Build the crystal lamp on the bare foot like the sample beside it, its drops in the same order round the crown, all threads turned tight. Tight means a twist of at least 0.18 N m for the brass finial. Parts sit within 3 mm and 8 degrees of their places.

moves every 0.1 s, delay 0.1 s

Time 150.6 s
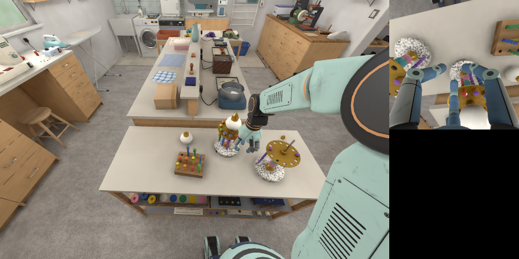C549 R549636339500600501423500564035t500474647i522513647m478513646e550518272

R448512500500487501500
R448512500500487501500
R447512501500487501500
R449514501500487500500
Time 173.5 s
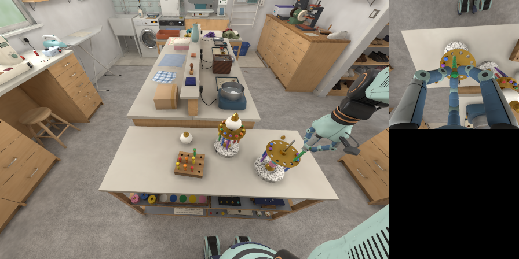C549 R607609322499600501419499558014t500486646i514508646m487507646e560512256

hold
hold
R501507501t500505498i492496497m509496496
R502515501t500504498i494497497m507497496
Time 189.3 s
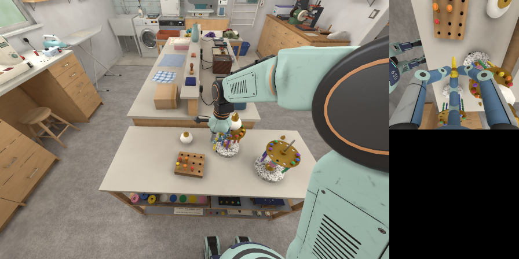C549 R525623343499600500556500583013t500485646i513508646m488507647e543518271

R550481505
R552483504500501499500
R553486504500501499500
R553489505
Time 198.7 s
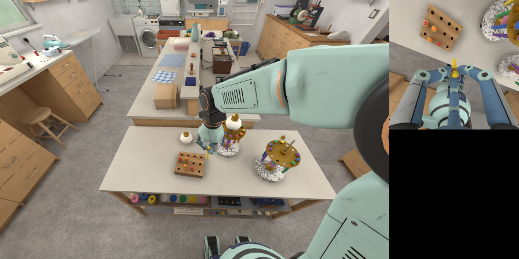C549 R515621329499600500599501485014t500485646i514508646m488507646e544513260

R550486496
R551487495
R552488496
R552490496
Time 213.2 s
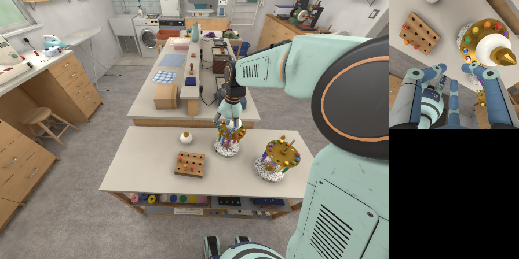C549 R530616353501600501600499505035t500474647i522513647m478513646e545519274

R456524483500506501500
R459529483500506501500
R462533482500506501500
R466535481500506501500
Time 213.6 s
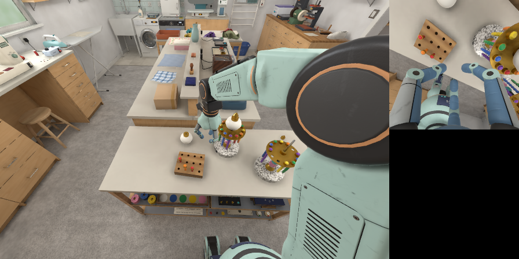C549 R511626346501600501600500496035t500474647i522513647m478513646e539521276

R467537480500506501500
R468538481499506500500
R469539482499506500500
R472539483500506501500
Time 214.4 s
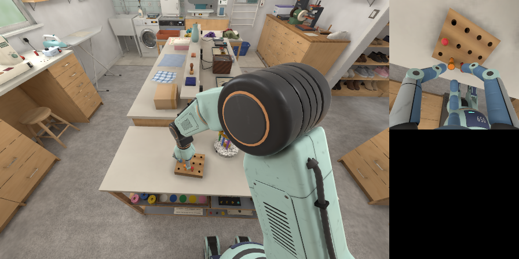C549 R486658331500600500598499478035t500474647i522513647m478513646e522532285

hold
R500500500
hold
R500501500t500505500i495497500m504498500
R500505500
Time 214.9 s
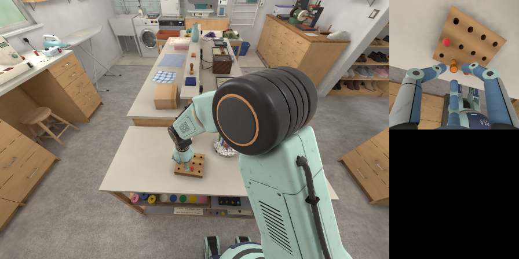C549 R485660331501600500597499478035t500474647i522513647m478513646e521532286

R500510500t500505500i495497500m504498500
R499512501t500505500i495497500m504498500
R499510501t500505500i495497500m504498500
R500506500t500505500i495497500m504497500
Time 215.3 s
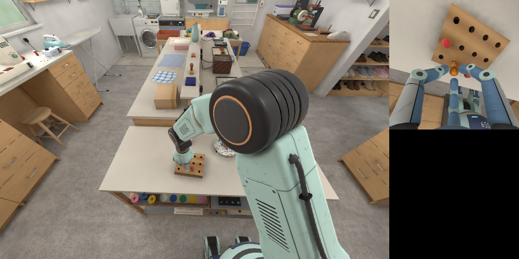C549 R485663331501600500597499478023t500481647i516510647m482510647e520534287

R500503500t500505500i495497500m504497500
R500501500t500501500i498499500m501500500
Rt500504498i495497497m505497498
Rt500507496i491494494m509495495
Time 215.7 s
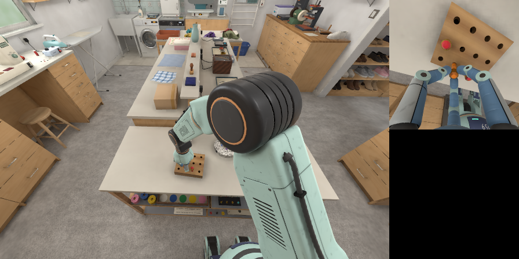C549 R485665331501600500597499478016t500485647i513508648m485509647e519535288

R500499500t500509495i488493492m512493493
R500490500t500508496i489494494
R500479500
R500467500500501500500
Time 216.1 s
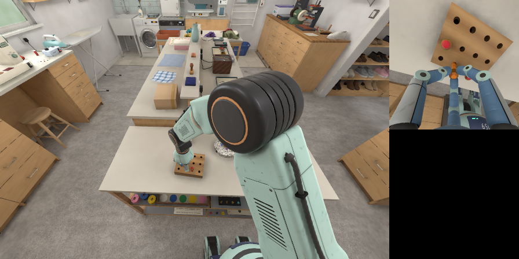C549 R485663331501600500597499478014t500486646i512507646m486508646e520534287

R501458500500502500500m510494495
R507460500500503500500
R515467499500504500500
R528473499500504500500
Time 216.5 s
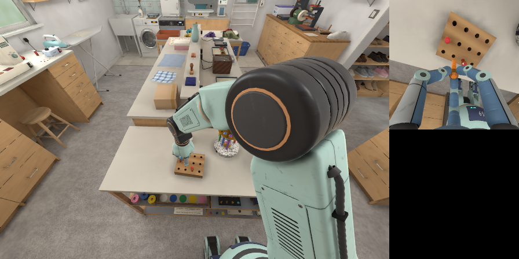C549 R486647331500600500597500475014t500486646i512507646m486508646e525527280

R540474498499505500500
R547475498499505500500
R549476498500505500500
R550477497500505499500
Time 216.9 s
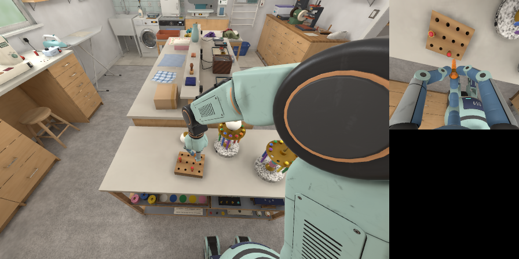C549 R502636330499600500595500468014t500486646i512507646m486508646e536519272

R550477497500506499500
R550478498500506499500
R550479498500505499500
R551480497499505499500
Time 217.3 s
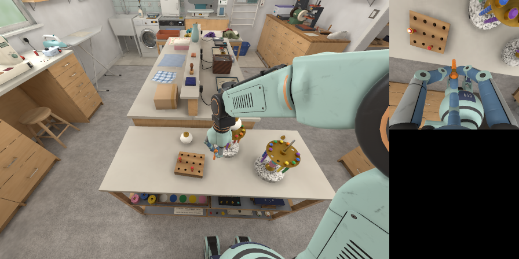C549 R526625329499600501592501460014t500486646i512507646m486508646e547513259

R552482498499505499500
R553484498500506499500
R554487498500506499500
R554489498500505499500
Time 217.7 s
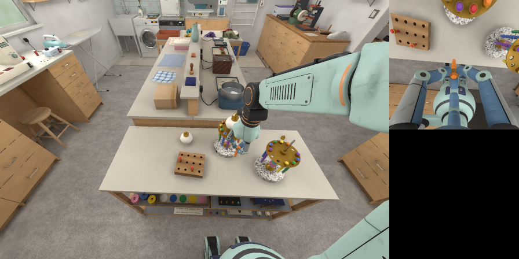C549 R546618328499600500588501453014t500486646i512507646m486508646e551511253

R555492498500505499500
R555495498500505499500
R555498498499505499500
R553501498499505499500i488495494
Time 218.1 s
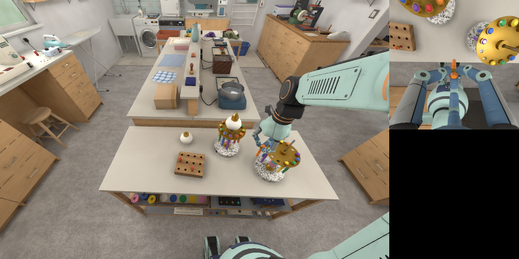C549 R569614327499600501585501447014t500486646i512507646m486508646e553511252

R548504498500505499500
R537504499500504499500
R524504499
R511502500500501498500
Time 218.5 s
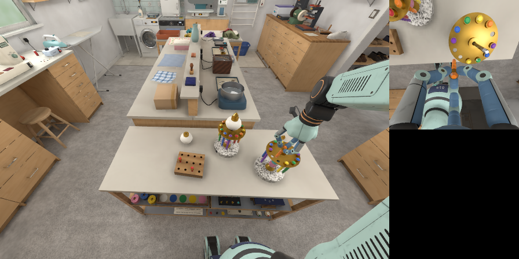C549 R590615326499600500580501440014t500486646i512507646m486508646e558512257

R503501500
hold
hold
R501505499500497500500t500507497i490496495
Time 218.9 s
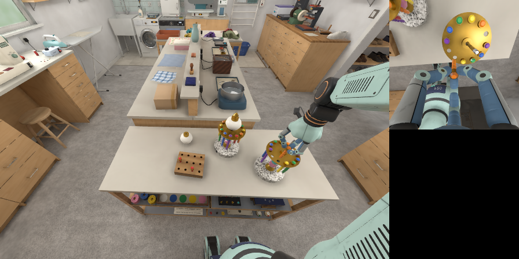C549 R592615326500600500580500440014t500486646i512507646m486508646e558512257

R502510498500495500500t500505498i491497496m508495496
R502513498499495501500t500504498i493497496m507496496
R502515499499495501500i494498497m506497497
R501515499t500504498m506497497
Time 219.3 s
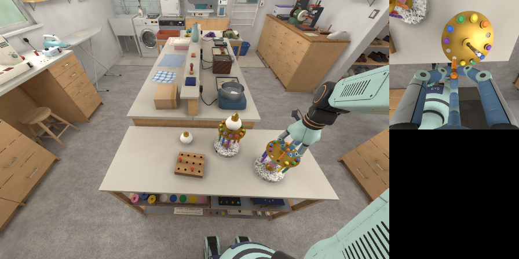C549 R593619326500600499583500445014t500485646i512507647m485508646e559513259

R500515499t500503499i494498498m505497498
R500519500i495498498
R500525501m505497498
R499527501t500503499
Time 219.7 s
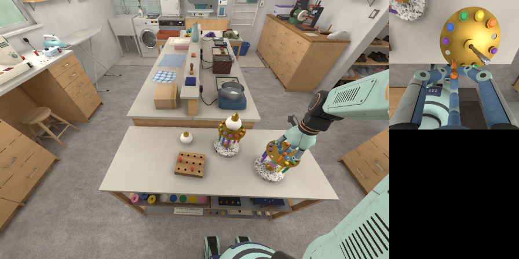C549 R593628325500600499585500447015t500485646i512507647m485509646e562515264

R499524501
R498518501
R498512501
R499506501m505498498
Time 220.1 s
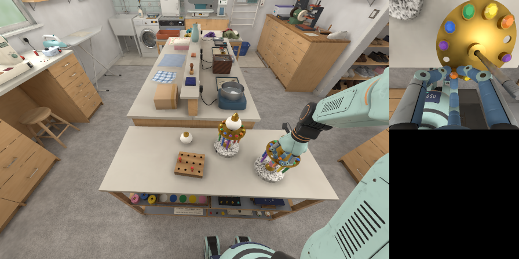C549 R593637326500600499585500447015t500485647i512507647m485509646e563517268

Ri496499498
hold
hold
R500496500t500502499i497499499m503498498
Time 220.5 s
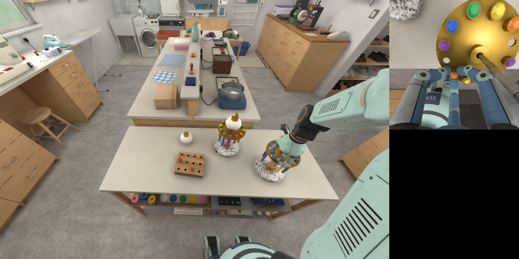C549 R592638326500600499585500447015t500485647i512507647m485509646e563517269

R499492500t500501500i499500500m501499500
R496487500t500499500i501500500m499500500
R490485501t500497500i502501500m497502500
R476492501500499500500t500495500i504502500m496502500
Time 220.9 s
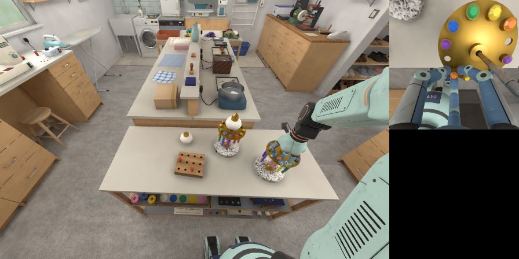C549 R592635326500600499585500447017t500484647i513508647m484509647e562516267

R463501502t500490500i509505500m492504500
R455507502500499500500t500492500i508504500m495503500
R451510502500498500500i505503500
R450512502t500499500
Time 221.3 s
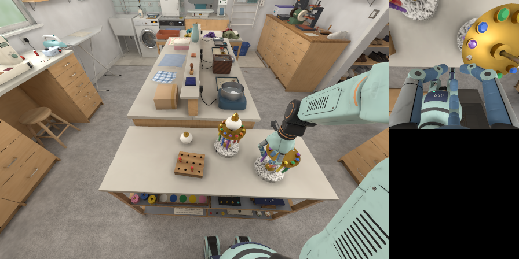C549 R575635327500600499586499448034t500475647i521512647m478513647e556515265

R450513503501499501500
R450514502500498501500
R450515502500498501500
R451515503
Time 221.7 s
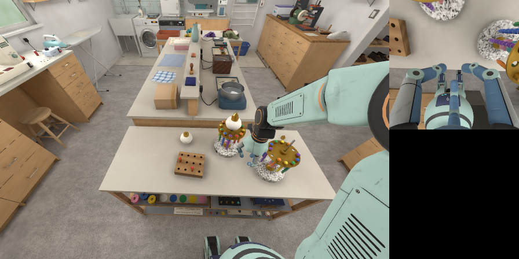C549 R556640327501600499587499450035t500474647i522513647m478513647e552515267

R451515503501499501500
R450515502501498501500
R451515502
R451516502500499501500
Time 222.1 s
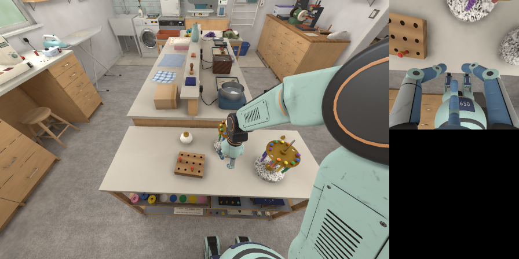C549 R534646328501600500588499452035t500474647i522513647m478513647e546518272

R452517503500498501500
R452518503
R452518502500499501500
R456518502500499501500
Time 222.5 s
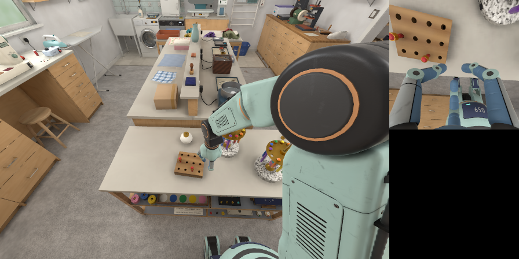C549 R510654329501600500589499454035t500474647i522513647m478513647e533525281

R462519502500498501500
R473516501
R484513500
R494507500
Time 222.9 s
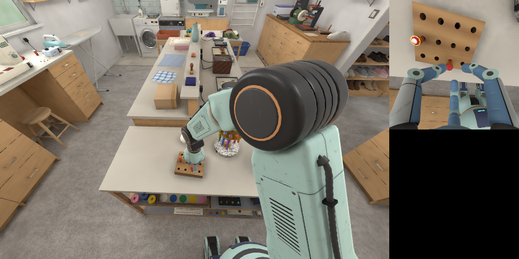C549 R496662330500600499590499456035t500474647i522513647m478513647e525531286

R499502500501500500500
hold
R500500500
R500501500t500506500i495497500m504497500
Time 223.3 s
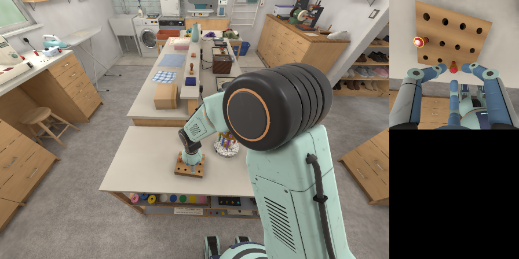C549 R495663330500600500590500456035t500474647i522513647m478513647e525531286

R500505500
R499509500t500506500i495497500m504497500
R499511500t500506500i495497500m505497500
R500510500t500506500i495497500m505498500
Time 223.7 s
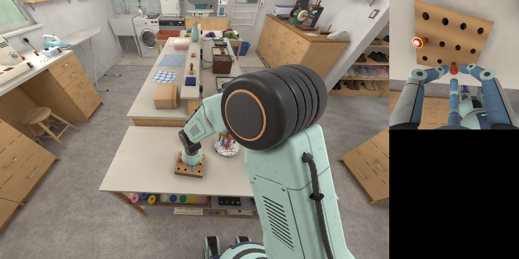C549 R495665330500600500590500456025t500480647i517510647m481511647e524533287

R500507500t500506500i495497500m505498500
Rt500506500i495497500m505497500
R500501500t500502499i497498498m503498499
Rt500505497i493496495m507496496
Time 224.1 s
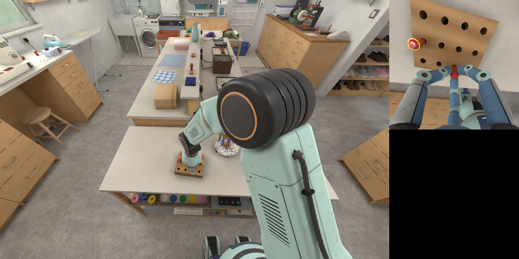C549 R495668330500600500590500456015t500486648i513508648m485509648e523534289

Rt500508495i489493493m511493493
R500499500t500509495i488493493m511493493
R500491500
R500482500
